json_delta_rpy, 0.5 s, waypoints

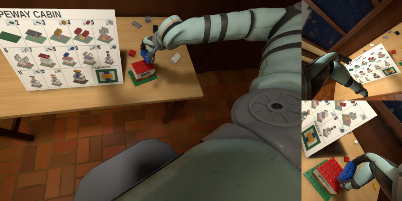R 504 -270 832, 0 -1 -100, 100 6 -1, 59, tips 13 7 105, 17 79 107, 3 77 106. L 468 3 1178, 0 0 -100, -100 0 0, 81, tips 13 10 103, 18 -89 104, 3 -90 105. Base. Head -30 55. Camera 160 -37 1271, 31 -29 -91, -49 -87 11

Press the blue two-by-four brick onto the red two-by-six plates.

{"right": {"position": {"x": -1.5, "y": 18.7, "z": -21.8}, "rotation": {"roll": 0.0, "pitch": -0.1, "yaw": -5.8}, "grip": 0.54, "thumb": {"thumb_x": -0.4, "thumb_y": 16.1, "thumb_z": -1.2}, "index": {"index_x": -0.4, "index_y": -4.5, "index_z": 0.2}, "middle": {"middle_x": 0.3, "middle_y": -10.9, "middle_z": -0.7}}, "left": {"position": {"x": -0.2, "y": -0.2, "z": 0.1}}, "base": {"forward": -0.1, "left": 0.0, "turn_left": 0.0}, "head": {"pan": 0.1, "tilt": -0.1}}
